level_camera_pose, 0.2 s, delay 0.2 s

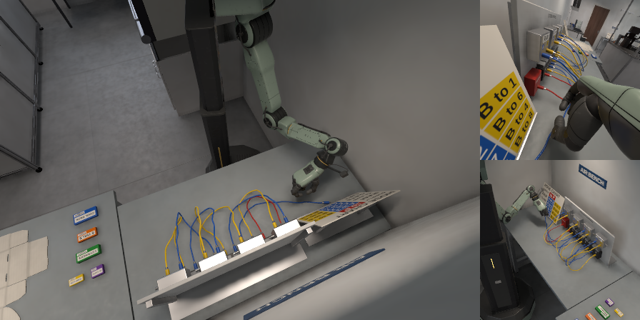R 276 980 361, 8 94 -32, -97 0 -24, 5, tips 22 39 128, 24 74 131, 8 52 89, -13 49 79. Base. Camera 1968, -1 87 48, 100 1 0
R569745340508594468403500476005t500500500i500500500m500500500r500500500 B500500500

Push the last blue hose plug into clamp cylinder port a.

R583762346501594466402494480005t500499500r500500499
